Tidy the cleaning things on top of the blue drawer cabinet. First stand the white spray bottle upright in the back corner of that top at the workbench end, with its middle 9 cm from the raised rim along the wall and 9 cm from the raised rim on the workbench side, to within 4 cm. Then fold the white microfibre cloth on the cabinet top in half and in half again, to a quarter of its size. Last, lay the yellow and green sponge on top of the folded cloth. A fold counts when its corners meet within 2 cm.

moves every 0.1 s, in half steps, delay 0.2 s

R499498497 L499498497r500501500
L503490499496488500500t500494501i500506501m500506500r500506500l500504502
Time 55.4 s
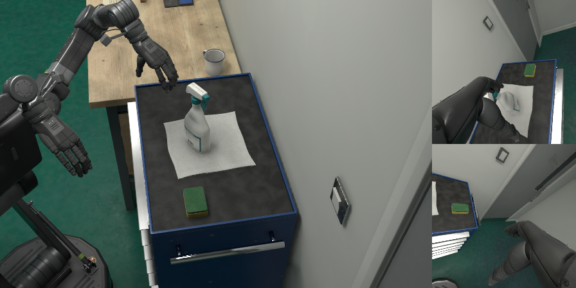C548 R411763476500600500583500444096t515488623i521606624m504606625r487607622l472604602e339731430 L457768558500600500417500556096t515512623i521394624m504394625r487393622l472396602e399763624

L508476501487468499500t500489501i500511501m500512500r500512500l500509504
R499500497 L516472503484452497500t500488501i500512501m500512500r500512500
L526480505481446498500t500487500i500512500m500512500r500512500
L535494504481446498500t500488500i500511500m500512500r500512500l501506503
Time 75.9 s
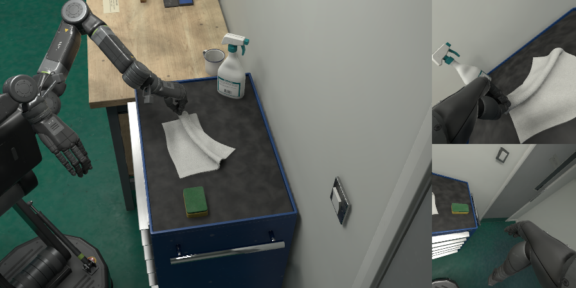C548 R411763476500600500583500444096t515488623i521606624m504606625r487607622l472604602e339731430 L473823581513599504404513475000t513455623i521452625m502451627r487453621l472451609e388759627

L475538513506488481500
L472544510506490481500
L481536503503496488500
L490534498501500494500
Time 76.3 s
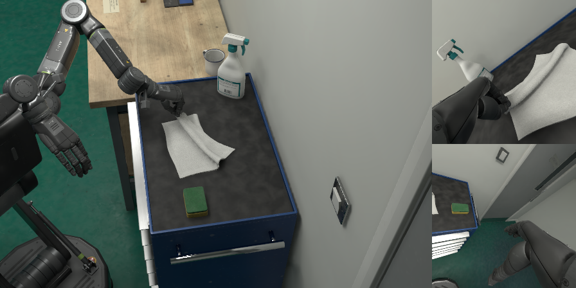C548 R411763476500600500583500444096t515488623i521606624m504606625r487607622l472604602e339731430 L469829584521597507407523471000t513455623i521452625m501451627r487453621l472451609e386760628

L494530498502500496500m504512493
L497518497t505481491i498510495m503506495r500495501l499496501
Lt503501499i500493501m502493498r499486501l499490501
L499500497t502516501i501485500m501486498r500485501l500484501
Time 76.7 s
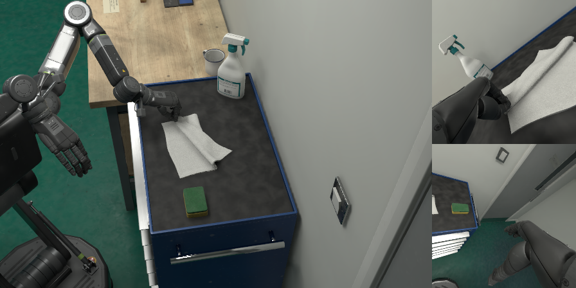C548 R411763476500600500583500444096t515488623i521606624m504606625r487607622l472604602e339731430 L468835584525597508408526471000t513455623i521451625m501451627r487452621l472450609e388763629

Lt503519502i501486501m501486500r500487500
Lt501516502i500488500m501488501r501492499
Lt500507500m501494500r500495499l501495499
Lt500501500
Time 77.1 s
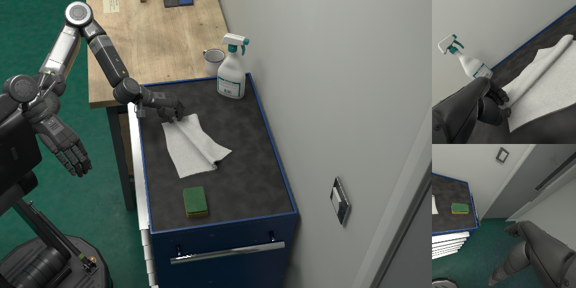C548 R411763476500600500583500444096t515488623i521606624m504606625r487607622l472604602e339731430 L468835584525597508408526470023t515473625i521435626m504435626r487435622l472434610e388763629

hold
hold
L497494497t500502500i500498500m500498500r500498500l500497500
L487476490499500502500t500505500i500495500m500495500r500495500l500495500
L484452482499500508500m500496500
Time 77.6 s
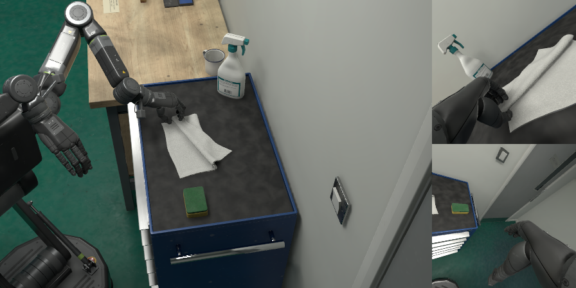C548 R411763476500600500583500444096t515488623i521606624m504606625r487607622l472604602e339731430 L468835584525597508408526470024t515473625i521434625m504433625r487433621l473431609e388763629

L517434477494500519500
L561432469492500529500
L590452453491500527500
L595478441495502517500e610564477
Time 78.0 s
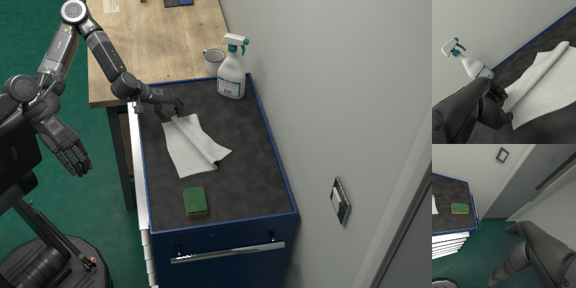C548 R410763476500600500583500444096t515488623i521606624m504606625r487607622l472604602e339731430 L469826581516598506406517470033t515478625i521429625m504429625r487428621l473427609e390760627

L583496444496500509500e601568472
L565498454e576544469
L553496462497498501500e552492459
L557496457499500502500e546442437
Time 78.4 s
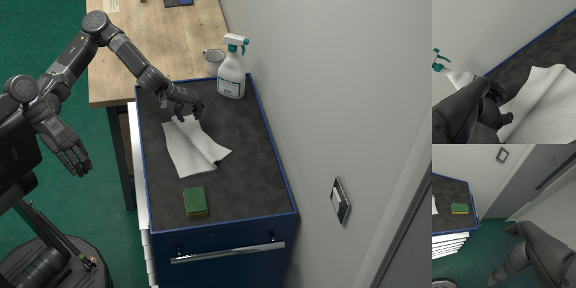C548 R411763476500600500583500444096t515488623i521606624m504606625r487607622l472604602e339731430 L486822571504600502405504469034t515478625i521429626m504429625r487428621l473427609e410772622

L574500445498500504500e553422412
L587508433498502504500
L591524430
L576530439498500499500
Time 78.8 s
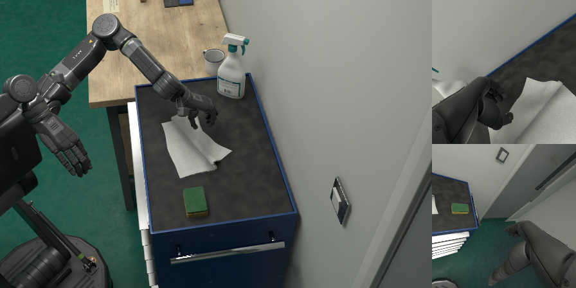C548 R410763476500600500583500444096t515488623i521606624m504606625r487607622l472604602e339731430 L501823560500600501405501469034t515478625i521429626m504429625r487428621l473427609e420760605

L542520463
L513502486
hold
hold
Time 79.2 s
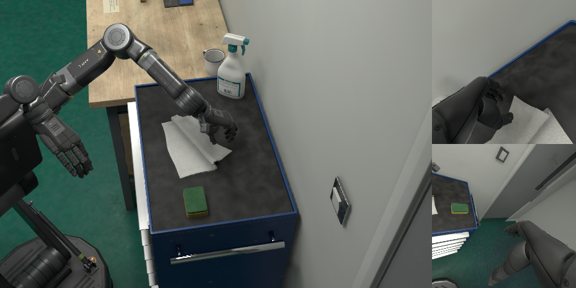C548 R411763475500600500583500444096t515488623i521606624m504606625r487607622l472604602e339731430 L511828552499600501405499469034t515478625i521429626m504429625r487428621l473427609e428759593

hold
hold
L503502497
L511514494499494502500
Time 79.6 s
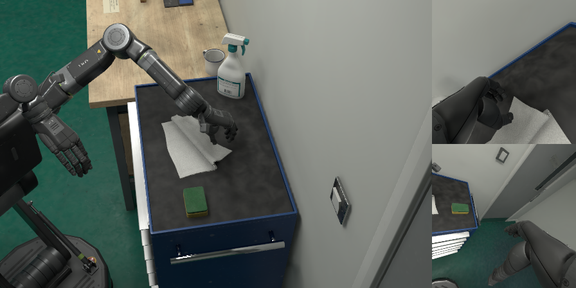C548 R411763476500600500583500444096t515488623i521606624m504606625r487607622l472604602e339731430 L511828552500600500405500469034t515478625i521429626m504429625r487428621l473427609e428758593

L519524491499490502500
L524530489499486502500
L522528490497486501500
L511530494497486501500
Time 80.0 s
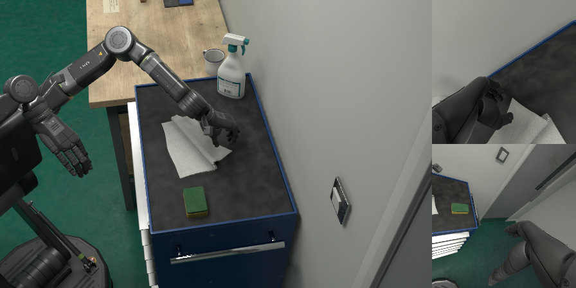C548 R411763476500600500583500444096t515488623i521606624m504606625r487607622l472604602e339731430 L514832551499600500407499464034t515478625i521429626m504429625r487428621l473427609e431760588

L501524498497490501500
L497516501
L497506501500498500500
hold
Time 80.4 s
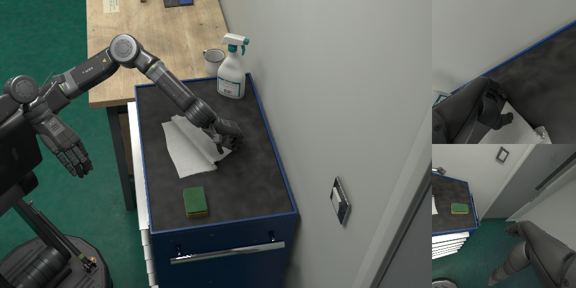C548 R411763476500600500583500444096t515488623i521606624m504606625r487607622l472604602e339731430 L516837550498600498410497457034t515478625i521429626m504429625r487428621l473427609e434762585

L496498498t500494500i500505500m500504500r500504500l500505500
L494498498t500493500m500505500
L493498497i500506500r500504500l500505500
L493498497t500494500i500506500m500505500r500504500l500505500
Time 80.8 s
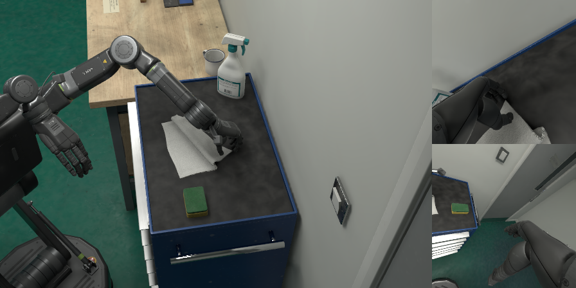C548 R411763476500600500583500444096t515488623i521606624m504606625r487607622l472604602e339731430 L516838550498600499410497457029t515475625i521431626m504431625r487430621l472429609e434762584

L493502497t500495500i500506500m500505500r500504500l500505500
L491504496t500495500i500506500m500505500r500504500l500505500
L490504498t500494500i500506500m500505500r500504500l500505500
L492504499t500495500i500506500m500505500r500504500l500505500
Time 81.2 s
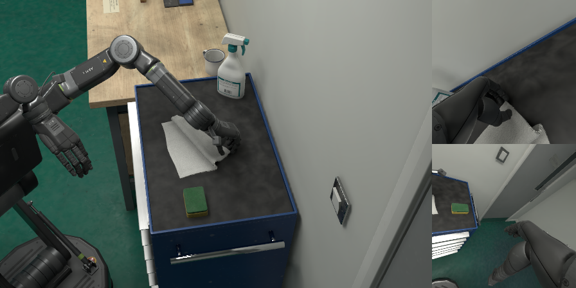C548 R411763476500600500583500444096t515488623i521606624m504606625r487607622l472604602e339731430 L515838549498600498410497457016t515469625i521438626m504437625r487435621l472435609e434761584

L492504499t500495500i500506500m500505500r500505500l500505500
L492506499t500494500i500506500m500505500r500505500l500505500
L492506499t500494500i500507499m500505500r500505500l500505500
L492506499t500494500i500508499m500506500r500505500l500505500
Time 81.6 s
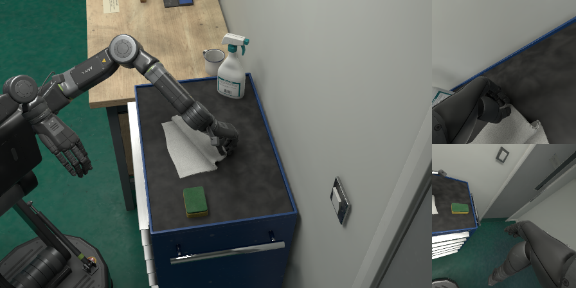C548 R411763476500600500583500444096t515488623i521606624m504606625r487607622l472604602e340731430 L514838549498600498410498457004t515463625i521445626m504443625r487441621l472441609e434761585

L492506499t500492499m500506500r500505500l500505500
L490506498t500498499i500504499m500506499r500505500l501505500
L490506498t501494498i499506498m500503499r500506500l501504500
Lt502480492i498513495m501506496r500506500
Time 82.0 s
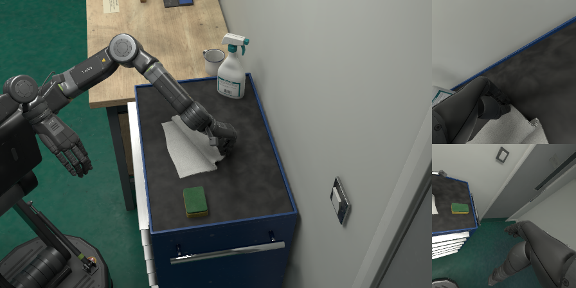C548 R411763476500600500583500444096t515488623i521606624m504606625r487607622l472604602e340731430 L513838548498600498410498457000t515461626i522447626m504448627r487448622l472448609e433761585

Lt504468486i497519492m501509495
Lt505462481i497523490m501511494
hold
Li497516492
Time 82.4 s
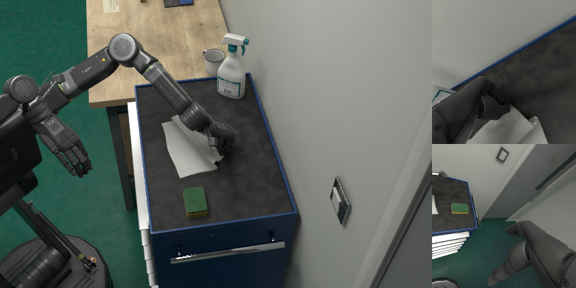C548 R411763476500600500583500444096t515488623i521606624m504606625r487607622l472604602e340731430 L512838548498600498410498457000t515459625i523450626m504448626r487453622l473451609e433761585

hold
L497498501t506469483
L497488501i498515492
L487478505500498500500
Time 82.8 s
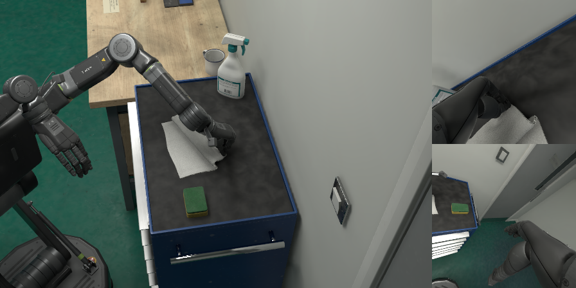C548 R411763476500600500583500444096t515488623i521606624m504606625r487607622l472604602e340731430 L512838548498600498410498457000t512453623i521455624m502446627r487453622l473451609e433761585

L474466511501496498500
L453458513503492497500
L442450508504488495500t507472485
L435444494505482493500
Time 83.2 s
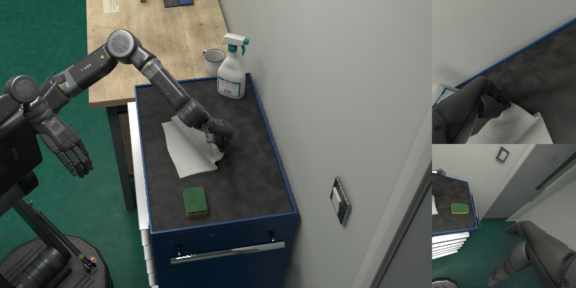C548 R411763476500600500583500444096t515488623i521606624m504606625r487607622l472604602e339731430 L508833550499600499411499454000t512451622i521455624m502445627r487453622l473451609e430758589

L435438474506476492500
L432448456509474489500
L431470442513474486500e500466448
L432498436515476485500e519490441
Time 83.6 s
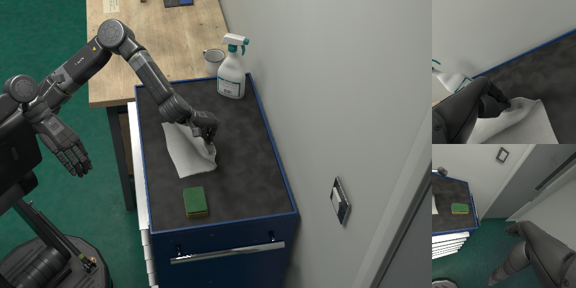C548 R411763476500600500583500444096t515488623i521606624m504606625r487607622l472604602e339731430 L496822546505600503419506442000t511451622i521455624m502445628r487453622l473451609e425749588

L436518436515478485500e534512436
L453522452512484488500e530518450
L475512476
L492502494
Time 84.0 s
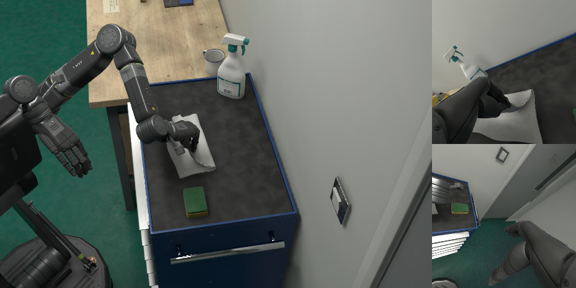C548 R411763476500600500583500444096t515488623i521606624m504606625r487607622l472604602e340731430 L484824535515598514429520432000t511451622i521455624m502445628r487453622l473451609e429749577

hold
hold
hold
hold
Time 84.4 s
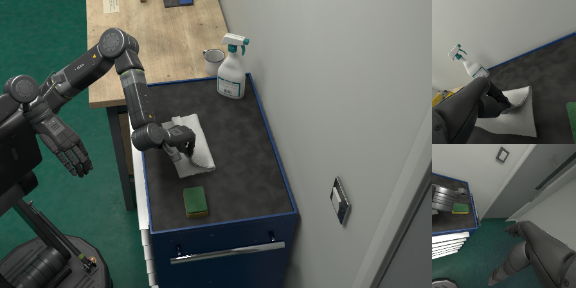C548 R411763476500600500583500444096t515488623i521606624m504606625r487607622l472604602e340731430 L483824535515598515430521432000t511451622i521455624m502445628r487453622l473451609e430750576

L497496497
hold
L496496498
hold
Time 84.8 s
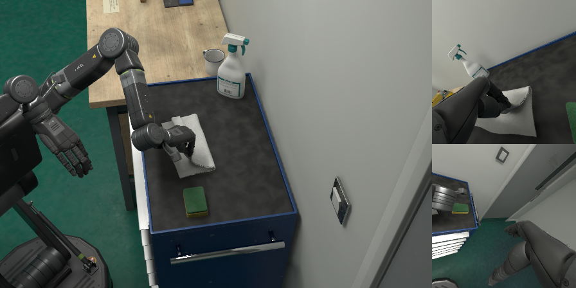C548 R411763476500600500583500444096t515488623i521606624m504606625r487607622l472604602e340731430 L483824535515598515430521432000t511451622i521455624m502445628r487453622l473451609e430749576

hold
L492516488509494493500e515512470
L485534478518490484500e529526443
L485542474519490482500e536538441
L490536478513494486500e530540461
L494532489508496491500e522532470
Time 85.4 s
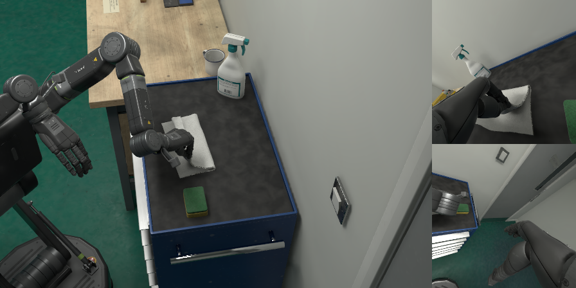C548 R411763476500600500583500444096t515488623i521606624m504606625r487607622l472604602e339731430 L482829532520595523435530431000t511451622i521455624m502445628r487453622l473451609e434754567

L496530494507498494500r500499500e514522473
L497516497t506483491i499507496m502509494r500495501l499496501e507510483
Lt505504499i500492500m502498497r499488501l498488501
Lt504517502i500486501m501490499r500485500l499486501
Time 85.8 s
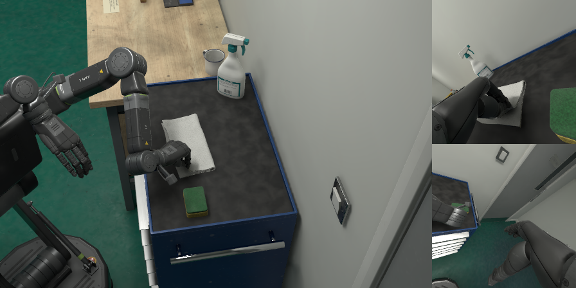C548 R411763476500600500583500444096t515488623i521606624m504606625r487607622l472604602e340731430 L482835530525592529438538431000t511450622i521455624m502445628r487453622l473451609e437758562

Lt504522503i500486502m501492498r501489500l501488499
Lt504521503i501487502m500493499r501492499l501493499
Lt501509501i500492501m500498499l501496499
Lr500498500
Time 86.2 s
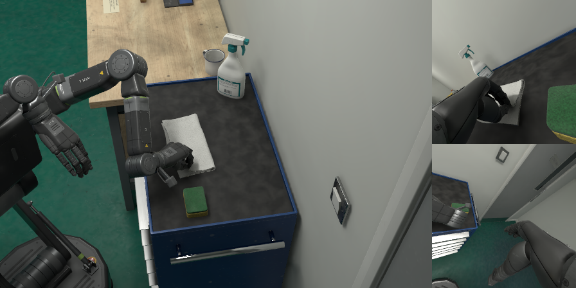C548 R411763476500600500583500444096t515488623i521606624m504606625r487607622l472604602e340731430 L482835530525592529438538431012t515467624i521442625m504436626r487438622l472436610e437758562

L494496498t500499500
L484498487489500511500m500501500
L472498473476502520500t500502500i500497500m500498500r500497500l500497500
L470488468471506527500t500507500i500493500m500494500r500493500l500493500
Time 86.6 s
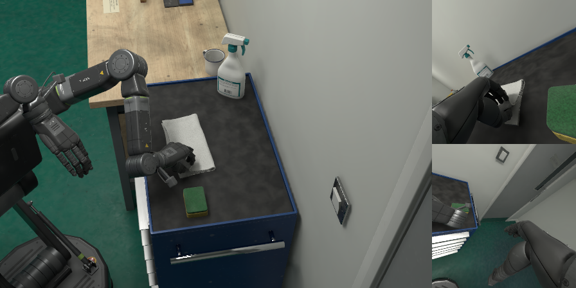C548 R411763476500600500583500444096t515488623i521606624m504606625r487607622l472604602e340731430 L481836529523593527438536430020t515471624i521436625m504435625r488435622l473433609e437758563

L473474471474516526500
L486454483483532519500
L499444493490546513500m500498500
L506456501496554509500
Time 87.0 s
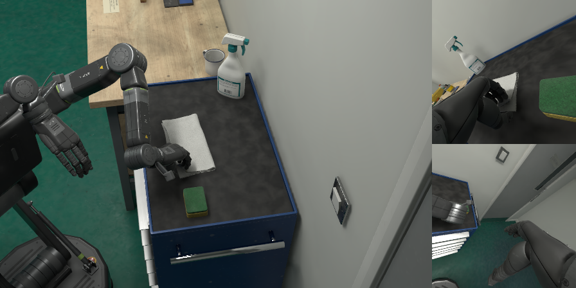C548 R411763476500600500583500444096t515488623i521606624m504606625r487607622l472604602e340731430 L476833523510599510429514431032t515477624i521430625m504430625r488429622l473427609e435757573

L508474501497558507500
L510488502499560506500
L511490500499560506500e486532568
L511490500499558506500
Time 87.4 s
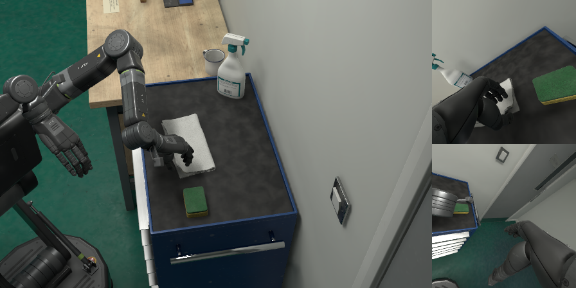C548 R411763476500600500583500444096t515488623i521606624m504606625r487607622l472604602e340731430 L477826523506600504408507462034t515478624i521429625m504429625r488428622l473427609e431757587

L511490500499558506500
L512492503499558506500
L514494504499560506500
L514494504499560506500
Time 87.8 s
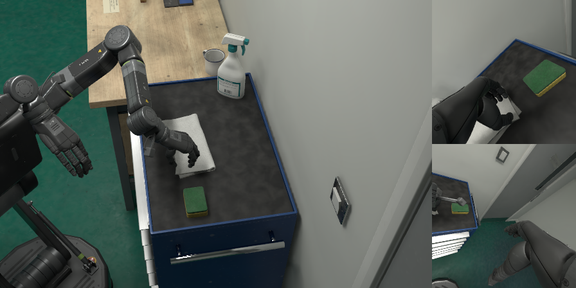C548 R411763476500600500583500444096t515488623i521606624m504606625r487607622l472604602e339731430 L480824523502600502400501507034t515478624i521429625m504428625r488428622l473427609e428764598

L514496504499560506500
L513498506499558506500
L515502506499558506500
L516504509502560505500
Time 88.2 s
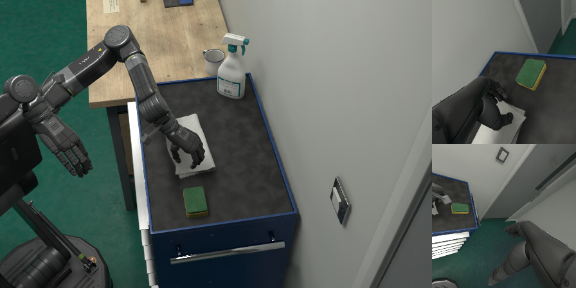C548 R411763476500600500583500444096t515488623i521606624m504606625r487607622l472604602e339731430 L483824524498600502409497542034t515478624i521429625m504428625r488428622l473427609e426770605

L517508512503560503500
L518512514506560502500
L517516516506560502500
L517518516506560502500
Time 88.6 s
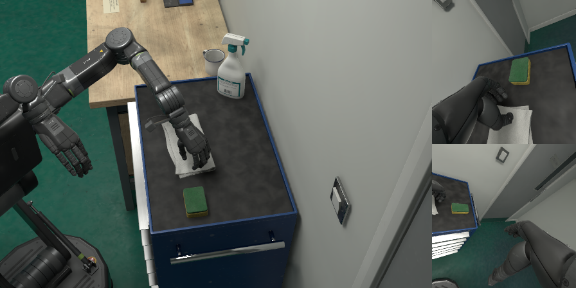C548 R411763476500600500583500444096t515488623i521606624m504606625r487607622l472604602e339731430 L486825526496600505433494574034t515478624i521429625m504428625r488428622l473427609e427773605

L515518515503556503500
L509510510502538501500
hold
hold
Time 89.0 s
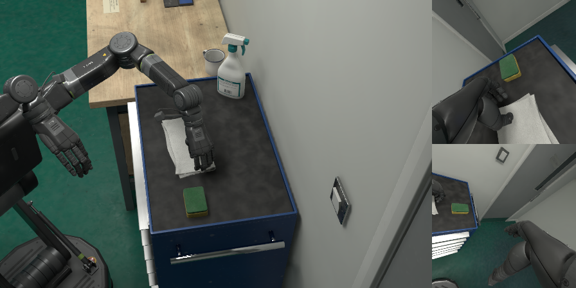C548 R411763476500600500583500444096t515488623i521606624m504606625r487607622l472604602e339731430 L490830530496599509468490594034t515478624i521429625m504428625r488428622l473427609e430775602

hold
hold
hold
L499498502
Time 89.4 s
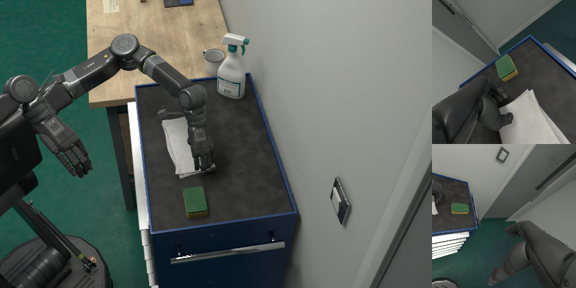C548 R411763476500600500583500444096t515488623i521606624m504606625r487607622l472604602e339731430 L490829530497599510470490595034t515478624i521429625m504428625r488428622l473427609e430775602

L497498503502500501500
L497498501
hold
hold
hold
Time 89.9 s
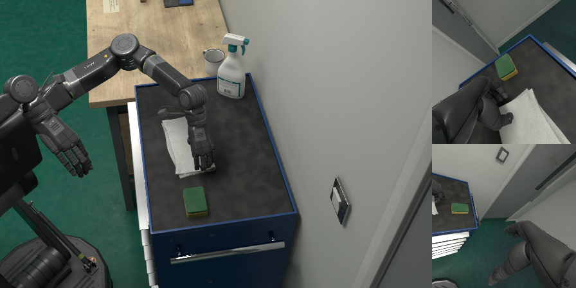C548 R411763476500600500583500444096t515488623i521606624m504606625r487607622l472604602e339731430 L490830530497599510470489595034t515478624i521429625m504428625r488428622l473427609e430775601

L497506501
L497518503
L497530503498500499500
L496534500
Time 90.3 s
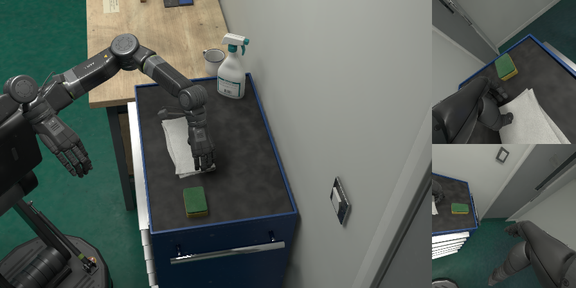C548 R411763476500600500583500444096t515488623i521606624m504606625r487607622l472604602e339731430 L490831531497599510470489595034t515478624i521429625m504428625r488428622l473427609e430776602

L496530498
L496518498
L498508499
L497504501
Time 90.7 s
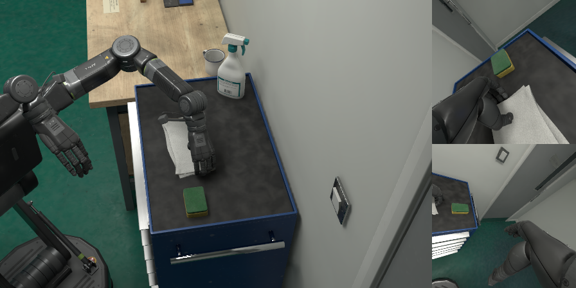C548 R411763476500600500583500444096t515488623i521606624m504606625r487607622l472604602e339731430 L490837531497599510470490595034t515478624i521429625m504428625r488428622l473427609e431778602

L497504503t500495500i500505500m500504500r500506500l500505500
L496504505
L496504505t500495500i500505500m500504500r500506500l500505500
L495504507t500495500i500505500m500504500r500506500l500505500
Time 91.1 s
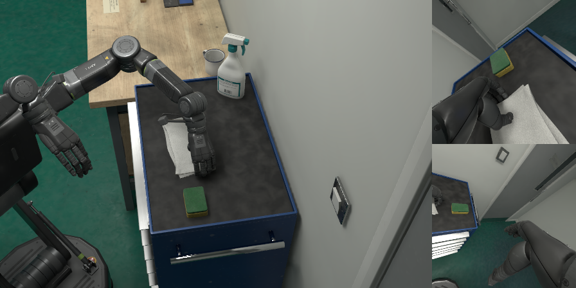C548 R411763476500600500583500444096t515488623i521606624m504606625r487607622l472604602e339731430 L490838531497600509470490595029t515476624i521432625m504431625r488433622l473430609e430778603

L495504507i500505500m500504500r500506500l500505500
L497504507t500495500i500505500m500504500r500506500l500505500
L497504507t500495500i500506500m500504500r500506500l500505500
L495504507i500506500m500504500r500506500l500505500
